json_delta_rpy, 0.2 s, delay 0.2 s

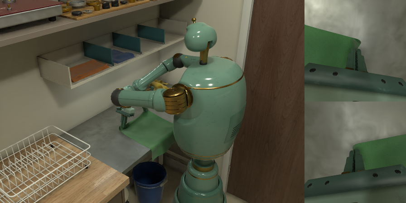R 514 -124 899, -2 -24 -97, -100 1 1, 3. L 504 108 902, -1 27 -96, 100 0 -1, 3. Base. Camera -601 1238 1919, 54 -69 -48, -79 -61 -1

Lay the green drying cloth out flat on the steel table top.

{"right": {"position": {"x": 0.4, "y": 0.3, "z": -0.3}, "grip": 0.05}, "left": {"position": {"x": 1.2, "y": 0.8, "z": 0.5}, "grip": 0.04}}
